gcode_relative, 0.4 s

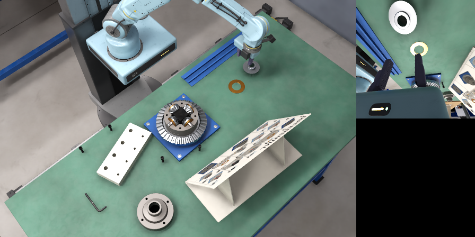R 572 268 122, 0 -1 -100, 100 0 0, 50. Base. Camera 1176 -578 1453, -39 30 -87, 66 75 -4

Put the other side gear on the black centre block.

G91 G1 X0.2 Y35.3 Z-40.2
